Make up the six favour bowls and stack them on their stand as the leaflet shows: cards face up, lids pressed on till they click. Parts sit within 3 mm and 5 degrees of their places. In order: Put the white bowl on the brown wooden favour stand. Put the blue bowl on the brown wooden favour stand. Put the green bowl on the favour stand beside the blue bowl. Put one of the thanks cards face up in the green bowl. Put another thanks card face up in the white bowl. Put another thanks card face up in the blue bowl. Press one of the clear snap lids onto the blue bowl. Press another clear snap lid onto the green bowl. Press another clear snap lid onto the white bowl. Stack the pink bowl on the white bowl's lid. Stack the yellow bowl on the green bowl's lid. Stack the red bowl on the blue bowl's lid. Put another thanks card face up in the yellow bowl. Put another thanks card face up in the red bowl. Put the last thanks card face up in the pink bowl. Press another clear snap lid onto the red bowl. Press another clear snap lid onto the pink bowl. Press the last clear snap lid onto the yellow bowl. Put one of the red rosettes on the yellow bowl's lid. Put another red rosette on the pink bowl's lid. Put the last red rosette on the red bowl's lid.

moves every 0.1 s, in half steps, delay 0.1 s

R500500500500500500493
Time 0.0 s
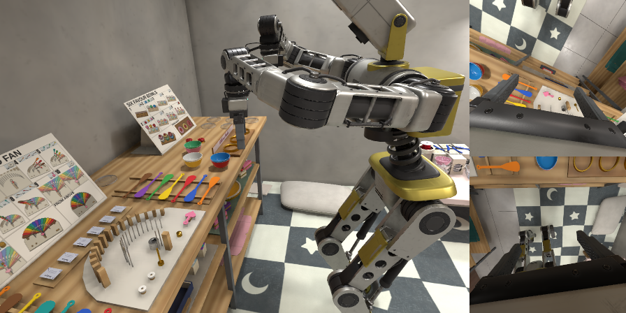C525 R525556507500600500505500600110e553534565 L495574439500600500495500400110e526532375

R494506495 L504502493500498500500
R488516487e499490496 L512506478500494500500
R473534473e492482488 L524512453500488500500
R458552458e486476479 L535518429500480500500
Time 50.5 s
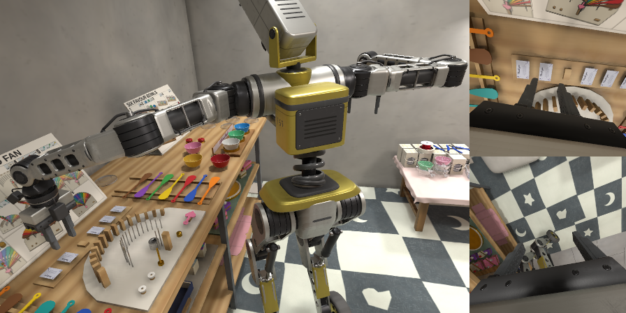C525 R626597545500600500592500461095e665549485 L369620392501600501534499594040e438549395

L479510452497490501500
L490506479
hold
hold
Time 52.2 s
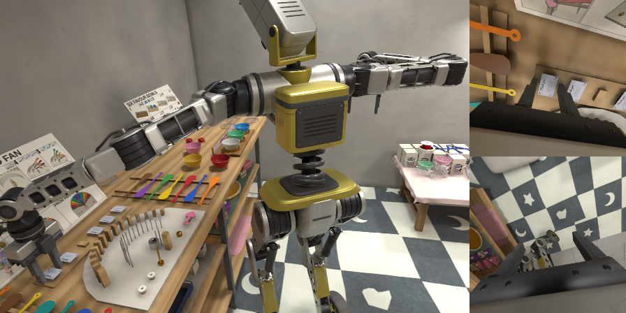C525 R626597545500600500592500461095e665548484 L365633383500600500526500596040e432558401

L500500500500500500486
hold
hold
L500500500500500500496
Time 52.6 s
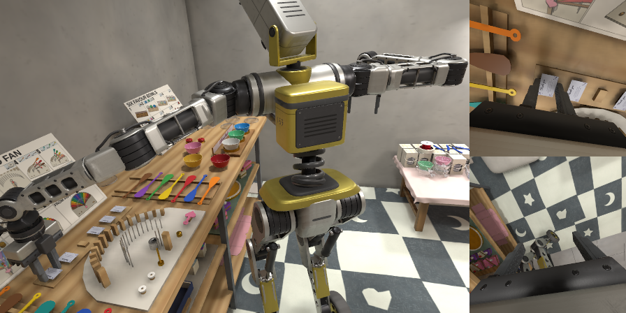C525 R626597545500600500592500461095e665548484 L365633383500600500526500596031e432558401

L500500500500500500496
hold
L500498500
L500486500
L500472500
L500466500
L500468500
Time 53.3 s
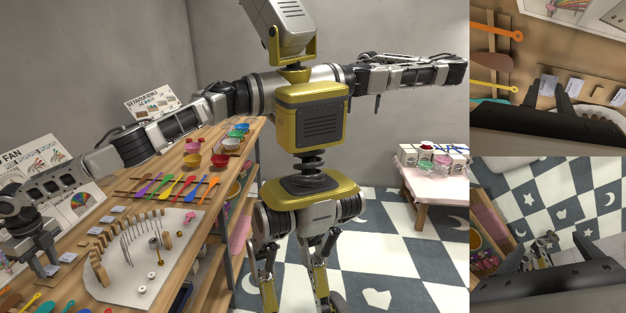C525 R626597545500600500592500461095e665548484 L365628383500600500526500596031e433555399

L500480500
L500492500
hold
hold
L506494516500504500500
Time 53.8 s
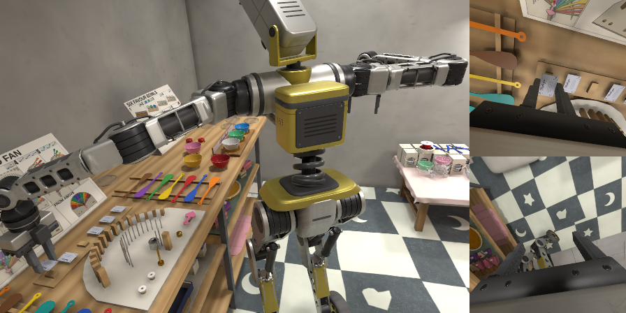C525 R626597545500600500592500461095e665548484 L365625383500600500526500596031e433553399

L514488533500508500500
L525478560500514500500
L534472582500518500500e541470467
L541470597500522500500
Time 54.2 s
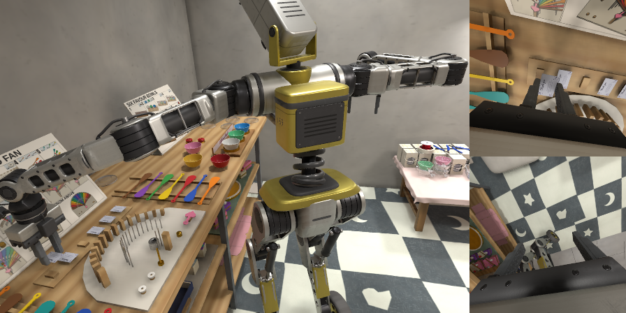C525 R626597545500600500592500461095e665548484 L369622392500600500534500594031e440547393

L544472601500522500500
L544480604501522498500
L543490605501524498500e511486495
L546498605501524498500
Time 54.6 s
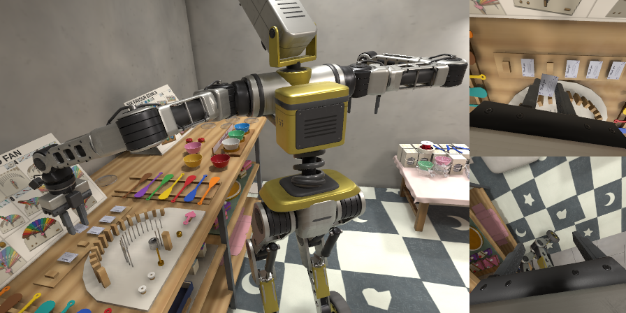C525 R626597545500600500592500461095e665548485 L378617413500600499549501587031e444542391

L546500605503524499500
L549500604503524499500
L549500604501524498500e480500513
L551500601500524500500e475502517
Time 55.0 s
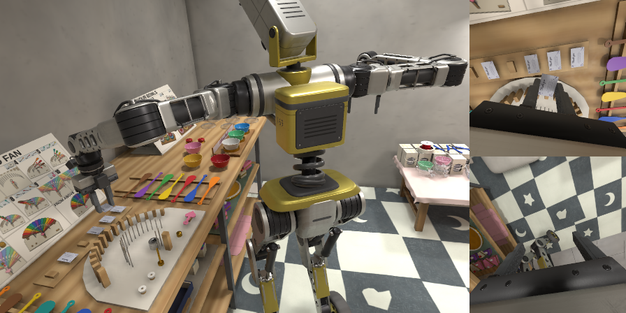C525 R626597545500600500592500461095e665548485 L389617435499600500563501577031e442540392

L553500602500524500500e471502519
L554502600500524500500e462504528
L555502599501526498500
L556500600501526498500
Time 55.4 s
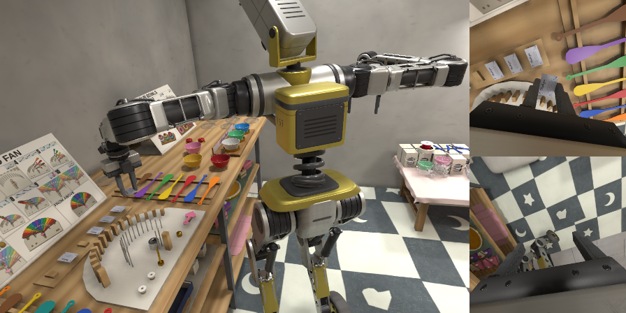C525 R626597545500600500592500461095e665549485 L400617456499600499576501565031e434541398

L558500598500524500500
L559502596500524500500
L560502595501524498500
L563502594501524498500
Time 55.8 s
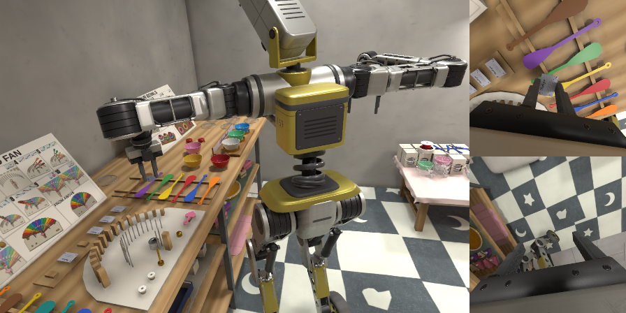C525 R626597545500600500592500461095e665549485 L413617477499600499587501550031e422542411

L564500595500524500500
L565500593500524500500
L566500592500524500500
L568502590501524498500
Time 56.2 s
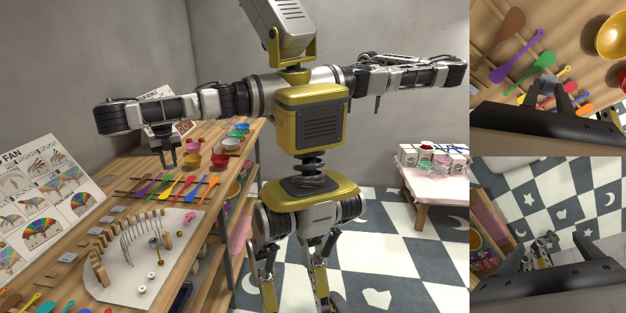C525 R626597545500600500592500461095e665549485 L427617497500600499594501533031e412547431

L570502590503524499500
L571500588502524501500e481514619
L571500588500524500500
L571500588500524500500
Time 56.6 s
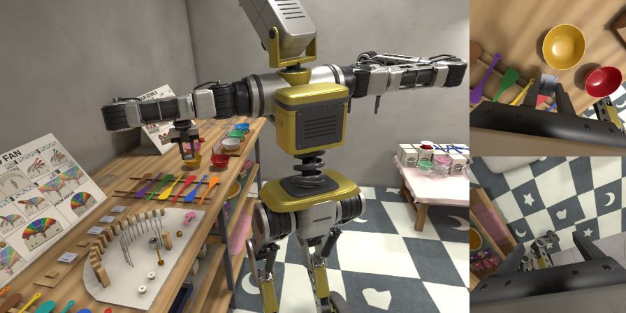C525 R626597545500600500592500461095e665548485 L442617516499600500599501516031e408550457

L575502586501524498500
L575500586501524498500
L575500586500524500500e535508614
L576502584502524501500e542504607
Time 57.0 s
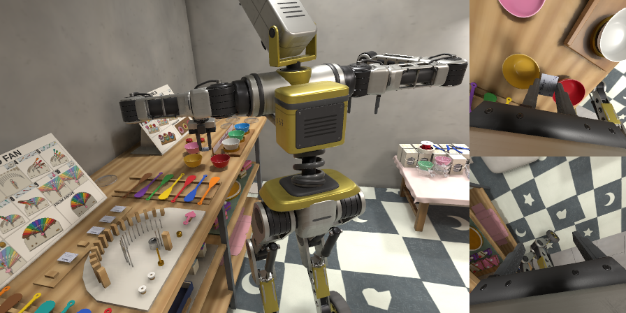C525 R626597545500600500592500461095e665548484 L458618534500600499600500498031e414553482

L576500584503524499500e551504601
L574500580501524498500
L570500575500522500500
L555500558502518501500
